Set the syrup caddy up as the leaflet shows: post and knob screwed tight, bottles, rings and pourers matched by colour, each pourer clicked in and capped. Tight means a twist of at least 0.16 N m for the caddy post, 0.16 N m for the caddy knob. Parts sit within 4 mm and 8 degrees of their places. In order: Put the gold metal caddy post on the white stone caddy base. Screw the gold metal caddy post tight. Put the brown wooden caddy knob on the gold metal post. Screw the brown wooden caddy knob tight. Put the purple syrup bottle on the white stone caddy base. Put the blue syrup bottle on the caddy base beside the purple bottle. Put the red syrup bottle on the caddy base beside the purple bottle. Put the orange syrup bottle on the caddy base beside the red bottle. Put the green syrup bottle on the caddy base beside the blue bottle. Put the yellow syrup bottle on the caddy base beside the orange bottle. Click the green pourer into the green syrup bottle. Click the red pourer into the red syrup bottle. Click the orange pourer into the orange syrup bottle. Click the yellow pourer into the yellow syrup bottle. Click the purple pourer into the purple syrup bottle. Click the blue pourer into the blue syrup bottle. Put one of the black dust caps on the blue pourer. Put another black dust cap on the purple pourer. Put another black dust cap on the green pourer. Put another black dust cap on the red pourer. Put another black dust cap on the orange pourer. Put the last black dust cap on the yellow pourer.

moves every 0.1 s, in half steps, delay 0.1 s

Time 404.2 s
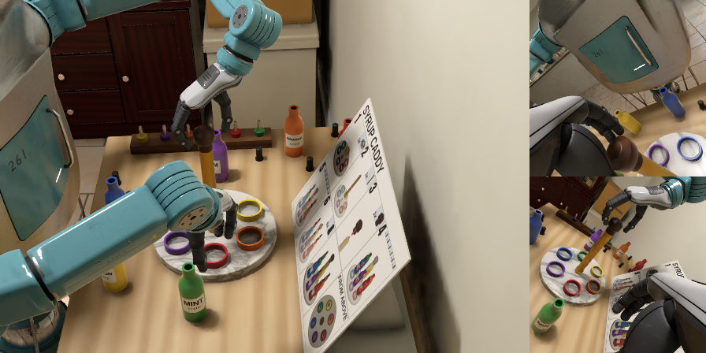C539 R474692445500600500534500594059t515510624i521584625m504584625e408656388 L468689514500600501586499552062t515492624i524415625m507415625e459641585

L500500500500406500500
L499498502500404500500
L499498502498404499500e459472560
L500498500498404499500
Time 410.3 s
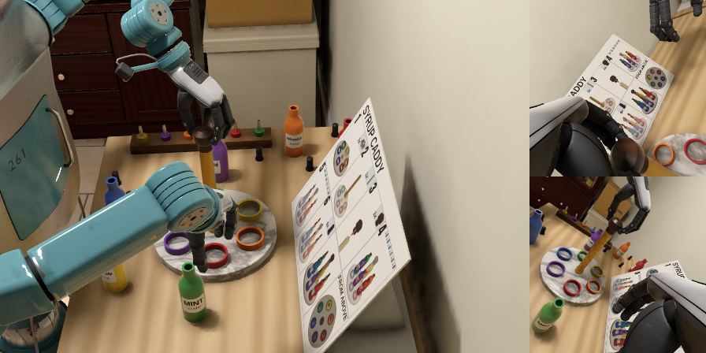C539 R475692445500600500534500594059t515510624i521584625m504584625e407656388 L468689513500600499411500546032t515481624i524432625m506436626e448620595

L495500502501538503500
L497500503499538502500
L496500505499538502500
L496500505500538500500e488508521
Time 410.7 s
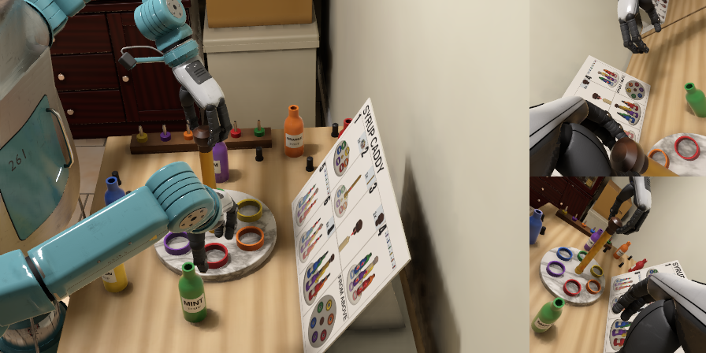C539 R475692445500600500534500594059t515510624i521584625m504584625e407656388 L468689513500600500428500569032t515481624i524432625m506435626e446624601

L496500505502538501500t499487498i498512497
L496500505501538503500
L496500505501538503500
L495502506499538502500
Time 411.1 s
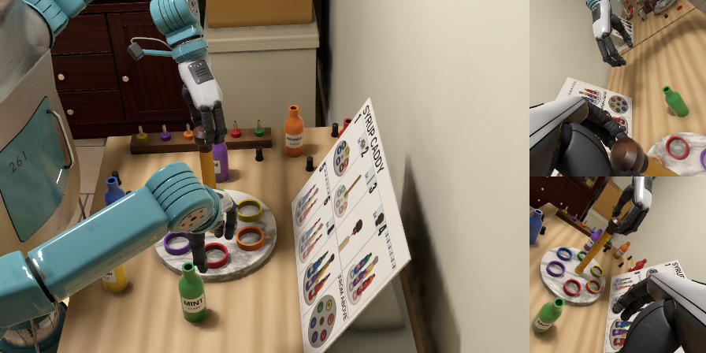C539 R475692444500600500534500594059t515510624i521584625m504584625e408656388 L468689513500600500450500587032t515480624i524431626m506435626e445626604

L495502506499540502500
L495500506502540501500
L497500507502538501500
L497500507501538503500
